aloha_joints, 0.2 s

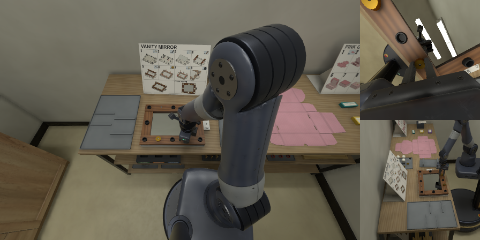R joints -38 32 117 0 32 133, 308 194 859, 0 0 -100, 100 -10 0, 25. Torso joints 504. Base. Camera 8 168 1515, 52 10 -85, 20 -98 0
[-0.661, 0.552, 2.040, 0.001, 0.554, 2.329, 0.23, 0.504, 0.000, 0.000, 0.000]

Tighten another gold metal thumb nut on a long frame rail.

[-0.657, 0.550, 2.039, 0.011, 0.555, 1.793, 0.36, 0.504, 0.000, 0.000, 0.000]
